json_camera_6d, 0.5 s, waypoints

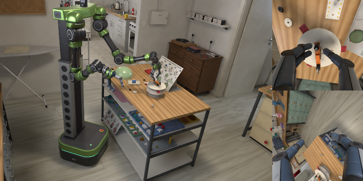R -141 -24 1662, 49 86 12, -80 39 46, 72, tips 0 -45 145, 12 44 147, -12 44 147. L 195 -141 2254, -15 89 43, 87 -9 48, 29, tips 0 24 146, 12 -22 146, -12 -23 147. Base. Camera 1093, 9 -88 -47
{"right": {"position": [-0.141, -0.024, 1.662], "rotation": [-0.347, 0.323, -0.881, -0.801, 0.387, 0.457], "gripper": 0.072, "thumb": [0.000, -0.045, 0.145], "index": [0.012, 0.044, 0.147], "middle": [-0.012, 0.044, 0.147]}, "left": {"position": [0.195, -0.141, 2.254], "rotation": [-0.469, -0.448, 0.761, 0.871, -0.090, 0.484], "gripper": 0.029, "thumb": [0.000, 0.024, 0.146], "index": [0.012, -0.022, 0.146], "middle": [-0.012, -0.023, 0.147]}, "base": [0.000, 0.000, 0.000]}

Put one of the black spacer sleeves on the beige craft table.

{"right": {"position": [-0.141, -0.025, 1.663], "rotation": [-0.347, 0.322, -0.881, -0.801, 0.387, 0.457], "gripper": 0.073, "thumb": [0.000, -0.045, 0.145], "index": [0.012, 0.044, 0.147], "middle": [-0.012, 0.045, 0.147]}, "left": {"position": [0.193, -0.123, 2.263], "rotation": [-0.462, -0.457, 0.760, 0.873, -0.083, 0.480], "gripper": 0.029, "thumb": [0.000, 0.024, 0.146], "index": [0.012, -0.023, 0.146], "middle": [-0.012, -0.023, 0.147]}, "base": [0.000, 0.000, 0.001]}
